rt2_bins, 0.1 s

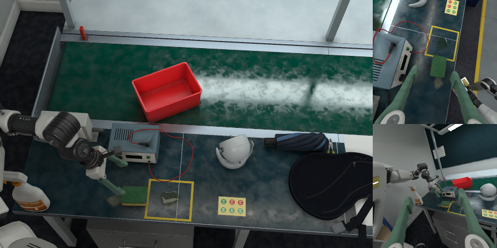R 407 -149 368, 20 98 -7, 97 -21 -12, 124. L 499 279 140, 34 -28 -90, -66 -75 -1, 90. Camera 270 -341 1557, 33 39 -86, 76 -65 -1

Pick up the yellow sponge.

0 128 128 128 128 128 128 0 125 125 124 131 131 128 69
